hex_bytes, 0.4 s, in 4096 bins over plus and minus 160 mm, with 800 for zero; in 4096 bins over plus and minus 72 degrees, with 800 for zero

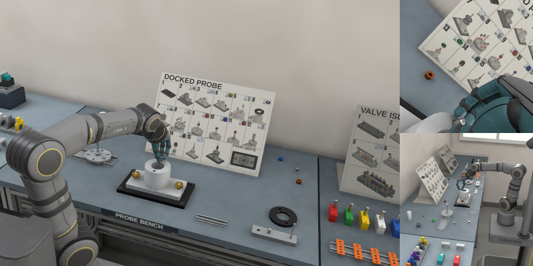R -63 636 975, 2 100 1, 42 -2 91, 9, tips 13 29 104, 20 52 105, 5 50 105. Base. Camera 1592, 5 48 87, 100 -9 0

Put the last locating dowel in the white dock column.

800800800800800800C067FF7E88008008127FF8008107FF800800800
